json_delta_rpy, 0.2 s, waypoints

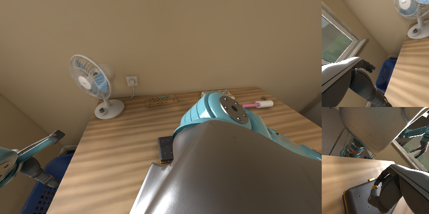R 68 -381 76, 3 5 -100, 46 89 6, 2, tips 18 34 106, 18 58 108, 7 44 63. L 471 -43 225, 0 0 -100, -100 0 0, 96, tips 15 12 123, 21 -106 124, 4 -106 125. Base. Head -68 42. Camera 123 -77 562, 28 -69 -67, -93 -38 0

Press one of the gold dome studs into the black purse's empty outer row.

{"right": {"position": {"x": -0.6, "y": 0.1, "z": -0.5}, "rotation": {"roll": 0.1, "pitch": 0.4, "yaw": 0.2}, "grip": 0.00, "thumb": {"thumb_x": 0.4, "thumb_y": 5.9, "thumb_z": -2.2}, "index": {"index_x": 1.0, "index_y": -4.6, "index_z": -2.2}, "middle": {"middle_x": 0.0, "middle_y": 0.0, "middle_z": -0.1}}, "left": {"position": {"x": 0.6, "y": 0.2, "z": 0.4}, "rotation": {"roll": 0.0, "pitch": -0.1, "yaw": 0.0}}, "base": {"forward": 0.0, "left": 0.3, "turn_left": 0.0}, "head": {"pan": 0.1, "tilt": 0.1}}
